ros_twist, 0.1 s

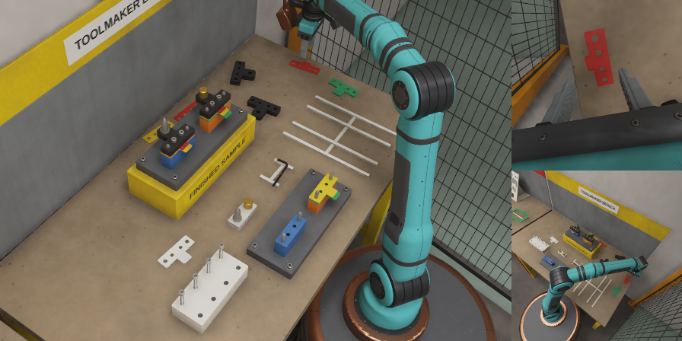R 572 -496 71, 0 0 -100, -1 100 0, 58. Camera 147 1043 1292, 22 -62 -76, -91 -41 7

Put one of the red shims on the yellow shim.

twist: {linear: {x: -0.002, y: 0.001, z: -0.028}, angular: {x: 0.00, y: 0.00, z: 0.00}}
gripper: {position: 0.058}
